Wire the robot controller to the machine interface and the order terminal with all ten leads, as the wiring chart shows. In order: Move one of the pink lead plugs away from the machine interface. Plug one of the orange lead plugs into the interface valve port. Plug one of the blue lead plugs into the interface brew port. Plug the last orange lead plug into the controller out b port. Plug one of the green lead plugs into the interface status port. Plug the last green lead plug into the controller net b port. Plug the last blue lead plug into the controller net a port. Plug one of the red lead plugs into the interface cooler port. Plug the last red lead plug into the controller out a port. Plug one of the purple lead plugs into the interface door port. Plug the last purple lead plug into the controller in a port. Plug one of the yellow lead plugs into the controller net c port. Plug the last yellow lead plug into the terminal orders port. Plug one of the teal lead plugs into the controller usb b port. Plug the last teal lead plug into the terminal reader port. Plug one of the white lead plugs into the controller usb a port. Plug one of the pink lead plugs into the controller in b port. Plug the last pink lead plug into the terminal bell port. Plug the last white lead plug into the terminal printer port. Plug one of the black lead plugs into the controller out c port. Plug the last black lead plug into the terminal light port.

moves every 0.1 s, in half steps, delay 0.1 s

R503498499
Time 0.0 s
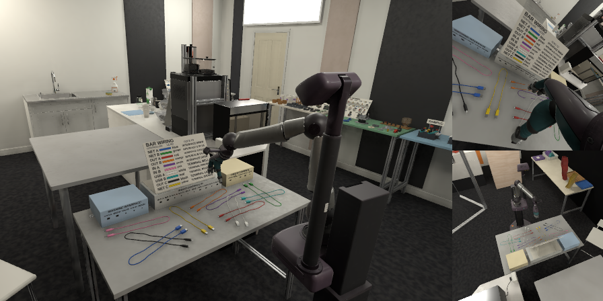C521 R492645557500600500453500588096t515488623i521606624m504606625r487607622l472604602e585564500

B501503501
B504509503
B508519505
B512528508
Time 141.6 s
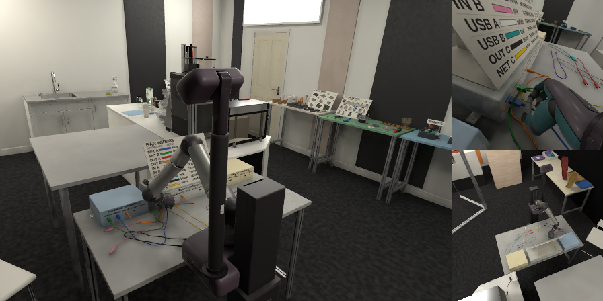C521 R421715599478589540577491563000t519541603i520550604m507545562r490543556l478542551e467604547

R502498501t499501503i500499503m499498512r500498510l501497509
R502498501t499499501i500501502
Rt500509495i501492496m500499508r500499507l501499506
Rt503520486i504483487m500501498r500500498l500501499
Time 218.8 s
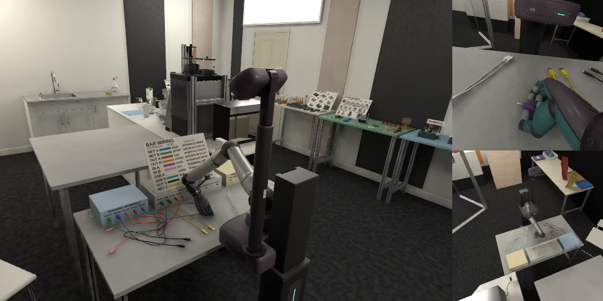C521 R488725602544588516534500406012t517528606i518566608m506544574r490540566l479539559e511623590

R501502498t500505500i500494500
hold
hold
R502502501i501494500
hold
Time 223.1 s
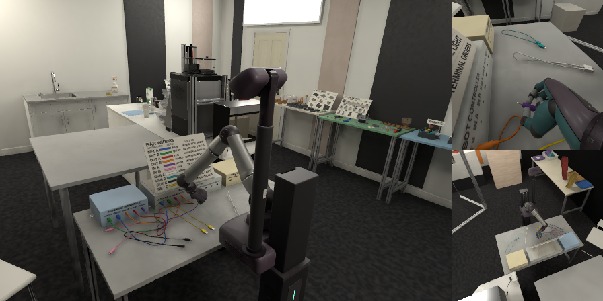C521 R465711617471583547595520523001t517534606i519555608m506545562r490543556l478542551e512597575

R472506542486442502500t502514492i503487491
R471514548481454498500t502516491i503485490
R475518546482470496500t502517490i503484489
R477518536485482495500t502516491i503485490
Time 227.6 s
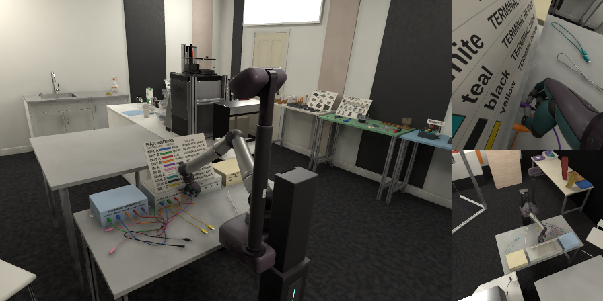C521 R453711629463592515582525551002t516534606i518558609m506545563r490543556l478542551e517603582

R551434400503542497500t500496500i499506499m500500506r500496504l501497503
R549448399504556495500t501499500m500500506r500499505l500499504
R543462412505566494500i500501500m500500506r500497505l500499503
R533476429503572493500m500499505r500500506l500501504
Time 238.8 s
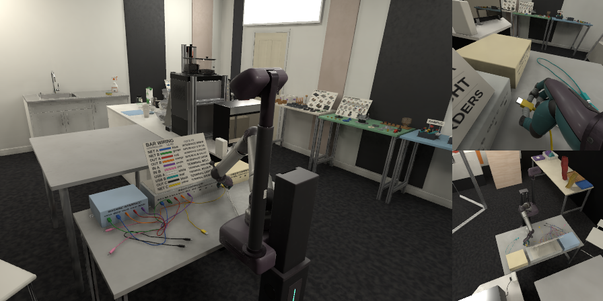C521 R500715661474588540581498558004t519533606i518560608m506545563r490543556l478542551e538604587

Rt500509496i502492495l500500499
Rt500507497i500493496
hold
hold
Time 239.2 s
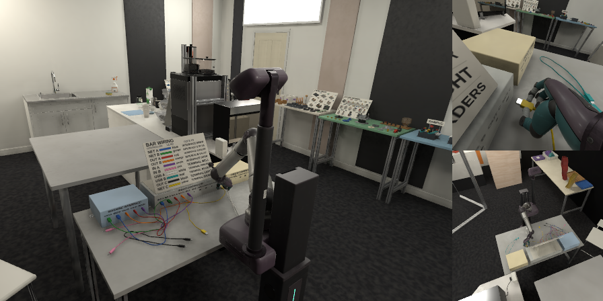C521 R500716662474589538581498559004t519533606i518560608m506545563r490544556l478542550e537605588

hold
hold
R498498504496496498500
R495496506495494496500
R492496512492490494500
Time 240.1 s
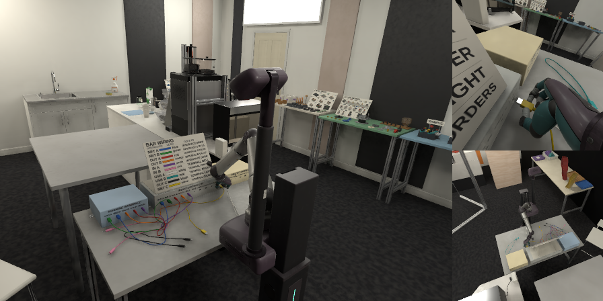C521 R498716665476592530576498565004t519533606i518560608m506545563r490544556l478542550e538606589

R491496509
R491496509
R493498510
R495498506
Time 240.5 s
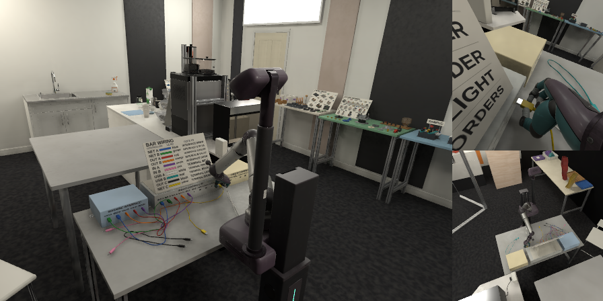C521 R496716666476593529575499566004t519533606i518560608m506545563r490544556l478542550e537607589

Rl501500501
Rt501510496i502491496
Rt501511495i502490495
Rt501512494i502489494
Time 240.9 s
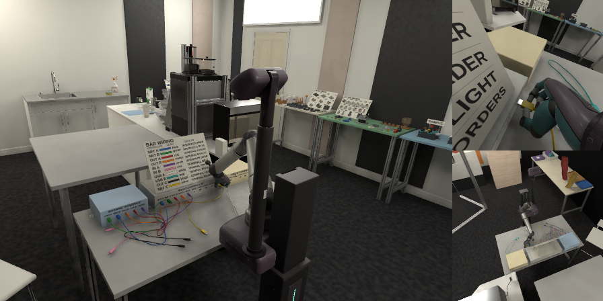C521 R496715667476593529575498566004t518533606i518560608m506545563r490544556l478542551e537607590

Rt502514493i503487493
Rt502515492i503486492
hold
Ri497485490
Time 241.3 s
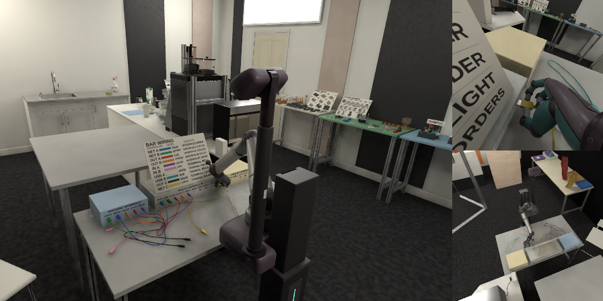C521 R497716667476593529576499566003t519534606i526560609m506545563r490544556l478542551e537607590

hold
hold
hold
R499498497t504513493
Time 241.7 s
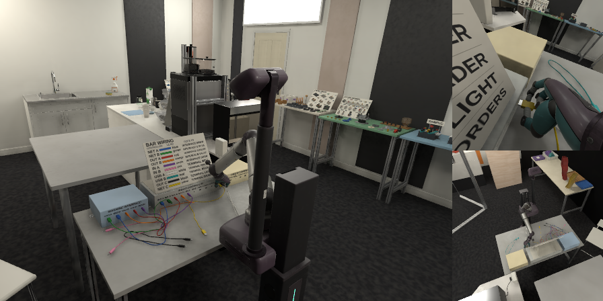C521 R496715667476593529575499566003t517534606i521560609m506545563r490544556l478542551e537607590

hold
R503498495t505519488i502480485
R509498486t505521487i502478484
R515500478t504520488i502479486
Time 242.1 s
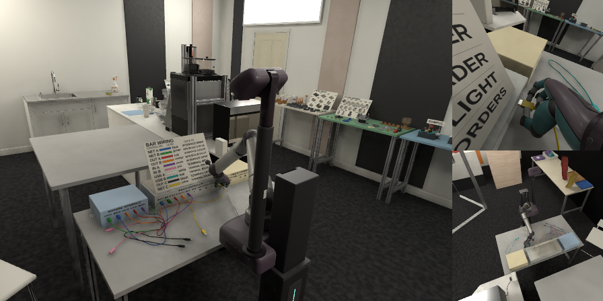C521 R496715666476593529575499566004t519534607i518560608m506545563r490544556l478542551e537607589

R523502473t502518490i503483489
R523500475t502517490i504484490
R517500482t501512494i502487493m500501499r500500499l500500499e512494499
R510498487t501511495i502489494
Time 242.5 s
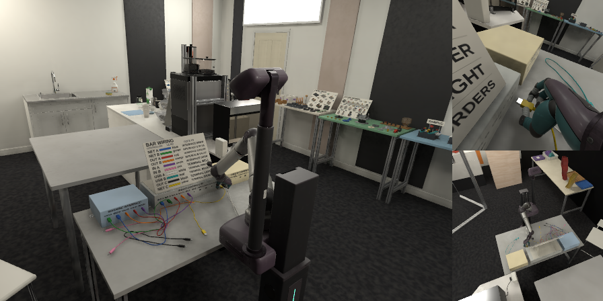C521 R499716662476593529575498566004t520534606i518560608m506545563r490544556l478542551e539604588

hold
hold
hold
hold
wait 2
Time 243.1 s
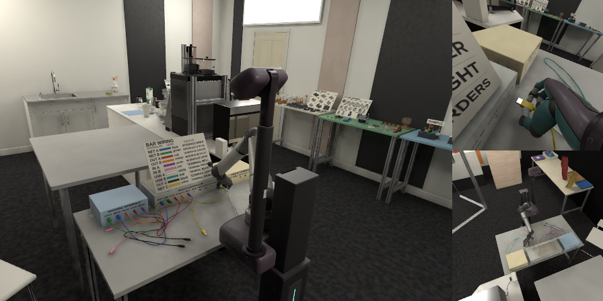C521 R500716662476593529575499566004t520534607i519560608m506546562r490543555l478542550e539604588

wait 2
R497498503503498499500
R491498509504494495500
R487498514506492496500
R488496516504494495500
R491496514
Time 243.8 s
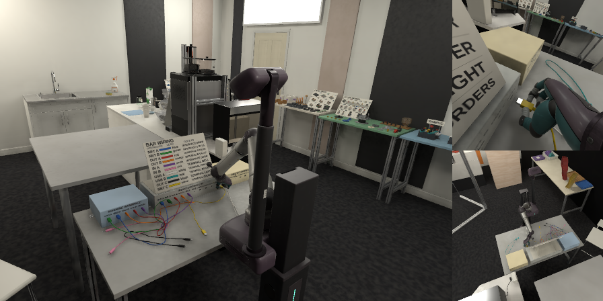C521 R498716664477592531573495568004t520533607i519560608m506546562r490543555l478542550e538605589

R492498512
R493498510502500501500
R494498508
R496498505
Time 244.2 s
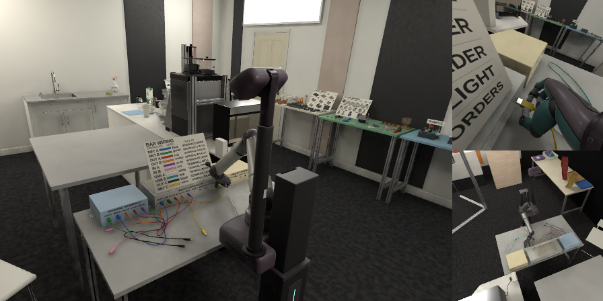C521 R497715666477592531572494569004t520533607i519560608m506546562r490543555l478542550e537606589

hold
Rt501513493i502488493m500499501r500500501l500500501
Rt501515492i503486492
Rt501517490i503484490
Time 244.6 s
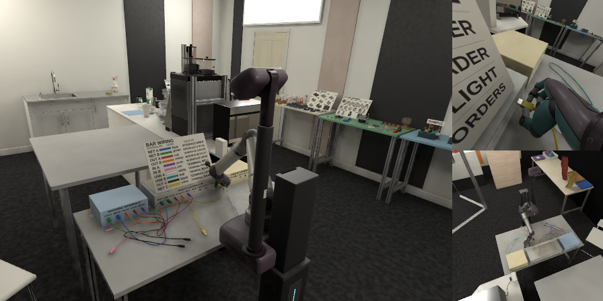C521 R496715667477592532572494569004t519534607i519560608m506545562r490543556l478542550e537607589

Rt501518489i500481487
Rt502520488i496479484l501500500
Rt505522487i503477483
Rt504518490i503481487m500501499r500500499
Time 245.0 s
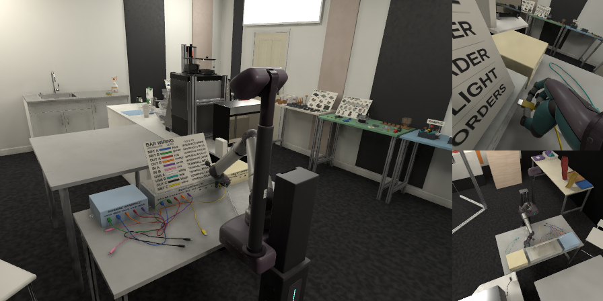C521 R496715667477592532572494569003t517534607i519560609m506545563r490543556l478542551e536607589

Rt503514492i502485490m500501498r500501498l500500499
Rt502511494i502488493m500501499
Ri501488493r500500499
Rt502513493i500485491r500499500l500500501
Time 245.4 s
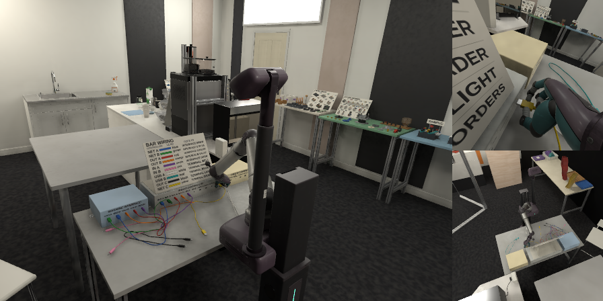C521 R496715667477592532572494569004t518534607i519560609m506546561r490544555l478542550e536607589

Rt502511494i502489493
Rm500499501
R500498500t502512494i503488493r499500501l501500500
R497498501500504500500
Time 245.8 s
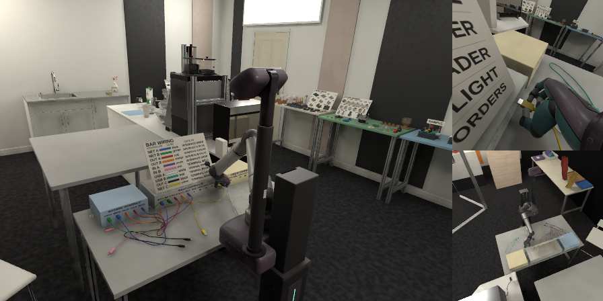C521 R496715667477592532572494569004t519533607i518560608m506545562r490543555l478542551e536607589

R494496504500508500500
R491496505500510500500t502515492i501486491
R489494506500510500500t503517491i501483489
R485494509500508500500t504519489i501481487
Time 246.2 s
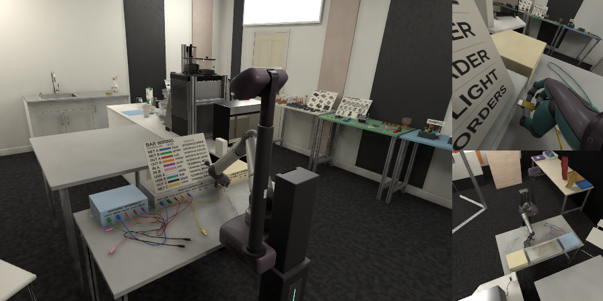C521 R496715667479592532576494565003t518534606i523560609m506545562r489543556l478542551e535608590

R482494509500506500500t504521488i500479485
R486496511t506523486i503477483
R487496509t506525484i506476482
R490496508
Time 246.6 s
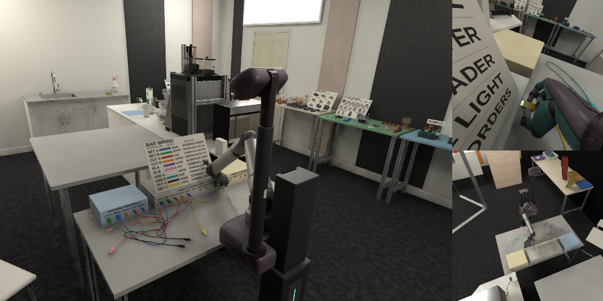C521 R495715668481592533578494562004t517534607i518560609m506545562r489543556l478542551e533609590

R490496507
hold
hold
R494492504
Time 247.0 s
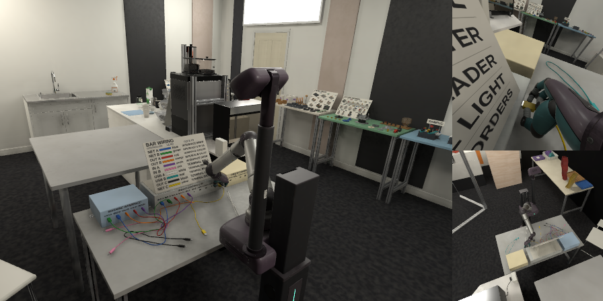C521 R494715669481592533578494562004t517534607i518560609m506545562r489543556l478542551e533610590

R495490502
hold
R494490504502502501500
R493494506
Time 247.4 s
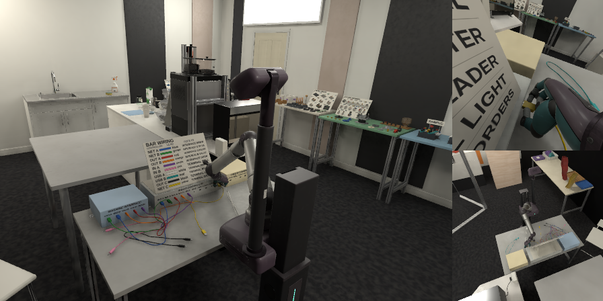C521 R494715669481592533578494562004t517534607i518560609m506545562r489543556l478542551e533609590

R490498508
hold
R490496508
hold
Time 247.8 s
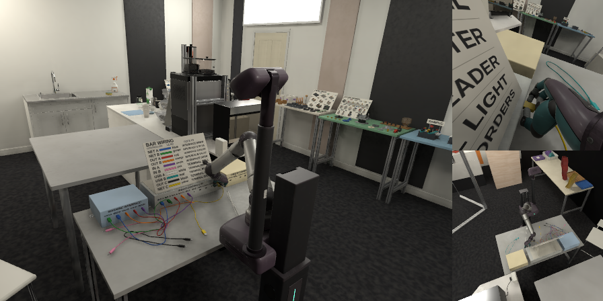C521 R494715669481592534579494561004t517534607i518560609m506545562r489543556l478542551e533610591

hold
R501490494t505519488i504481487
R509480480500500500500t502507497i502493497
R518458462500504500500t500499500i500501500
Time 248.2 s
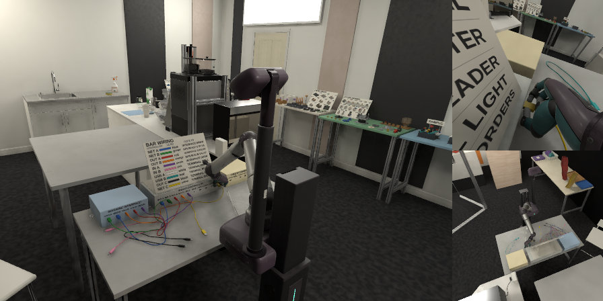C521 R494715669481592534579494561004t518534607i519560609m506545562r489543556l478542551e533609590

R523436440500512500500t499496500i499503500
R517428411501530503500t498493500i499505499
R506440392501548503500t499495500m500499504r500498503l500498503
R492456388499562502500t500498500m500499506r500499503
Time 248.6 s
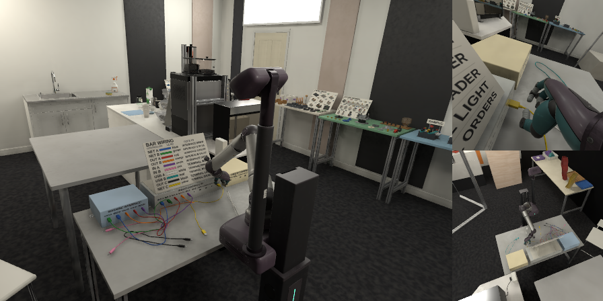C521 R497704655485592537587495548011t517529607i518565609m506545563r489543556l478542551e534598583

R483470393500568500500i500501499m500500506r500498507l501498506
R478482404500572500500m500500506r500500504l501500504
R475490411500572500500m500500506r500500503l501500502
R475498416500574500500r500500502l500500502
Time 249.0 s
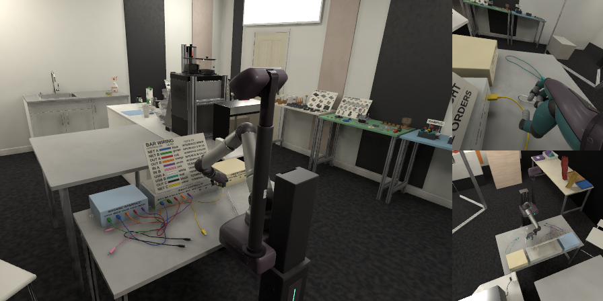C521 R495699638501591541600495508011t517529607i518566608m506544572r490541562l478540557e526597581

R477502417502572501500
R477502417502572501500i500499500r500500502
R476500418502572501500r500500502l501500501
R475500420500574500500l501500501
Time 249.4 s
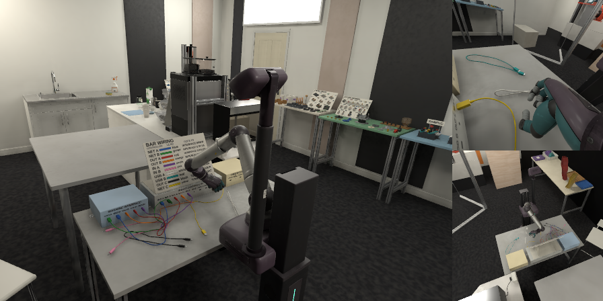C521 R492699623518591538593496464011t517529607i518565608m506544574r490541565l478540558e518601581

R474502422500574500500r500499501
R474506422500574500500l500500501
R474508422502572501500r500499501
R476508423503572499500
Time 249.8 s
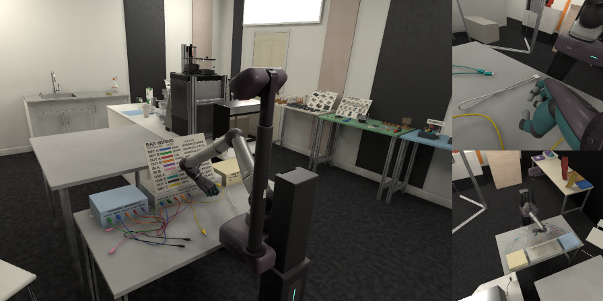C521 R488700609533590527569497427010t517529607i518565608m506544574r490540566l478539559e515605583

R477506426501572498500
R479506426501574498500
R480506429500574500500e530514521
R482506430501574498500e554522531
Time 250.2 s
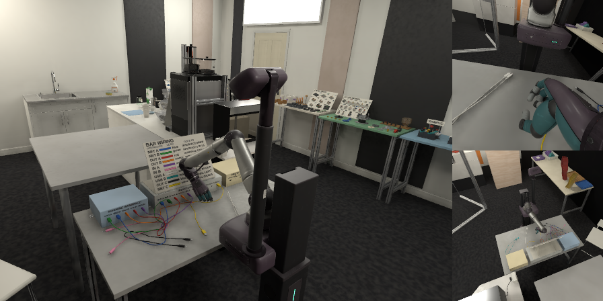C521 R484701595543590512531498405010t517529607i518565608m506544574r490540566l478539560e516607584

R481510427500572500500e571534542
R481514427501572498500e582540542
R481518427501574498500e589546541
R480520429501574498500e597550538
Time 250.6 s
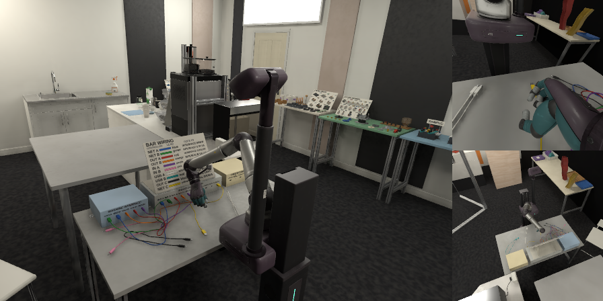C521 R481704582545589494487499401010t517529607i518565608m506544574r490540566l478539560e529613591

R480522429498574499500e597554534
R479524431498572499500e601562529
R481530436498572499500e599568524
R484534444500566500500e595570518
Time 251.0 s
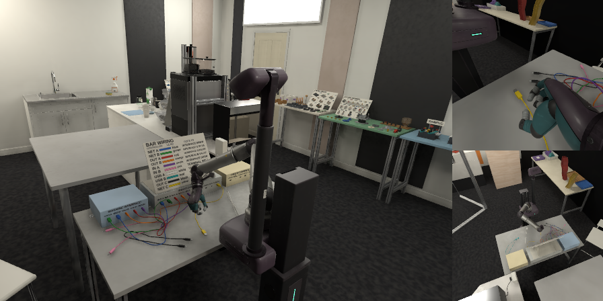C521 R477708569539588475446500416010t517529607i518565608m506544574r490540566l478539560e546623597

R489536453500558500500e581566511
R490532465499544502500e561556506
R494526475499530502500e540542503
R496516485499516502500e522522501
